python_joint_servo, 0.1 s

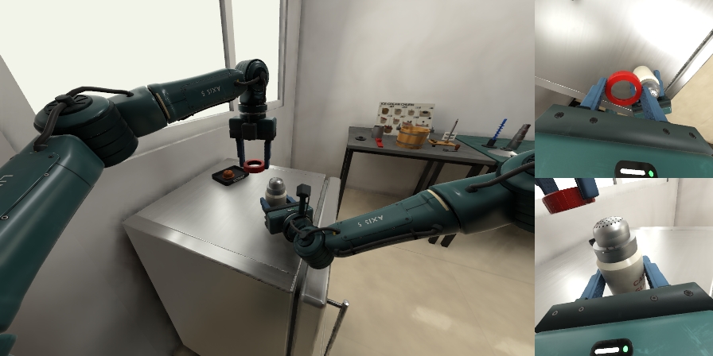R joints 105 12 -124 109 -4 -61 -56, 545 77 904, 86 49 -14, 50 -87 0, 60. L joints 113 19 -95 59 -72 104 41, 558 137 1011, 0 0 -100, 0 -100 0, 59. Torso joints 252. Base. Camera 119 17 1208, 87 17 -47, 19 -98 0
right.servo_j([1.840, 0.205, -2.168, 1.898, -0.068, -1.070, -0.974])
right.gripper.move(0.060)
left.servo_j([1.977, 0.337, -1.660, 1.031, -1.263, 1.807, 0.711])
left.gripper.move(0.059)
torso.move(0.252)
base.move(0.000, 0.000, 0.000)

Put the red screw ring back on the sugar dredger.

right.gripper.move(0.050)
left.servo_j([1.986, 0.287, -1.646, 1.036, -1.246, 1.810, 0.770])
left.gripper.move(0.049)
